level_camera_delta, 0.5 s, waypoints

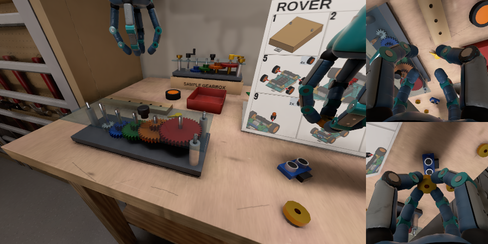R 203 94 153, 0 100 0, -55 0 -84, 18, tips 0 -16 123, 16 0 123, 0 15 123, -16 0 123. L -102 24 349, 0 100 0, -7 0 100, 36, tips 0 25 123, 24 0 123, 0 -25 123, -25 0 123. Base. Head 26 33. Camera 197, 0 55 84, 100 0 0

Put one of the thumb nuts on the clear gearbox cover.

R412492533500435501486t500516491i477500486m500476485r525500484 L500500500t500500500i500500500m500500500r500500500 B500500500
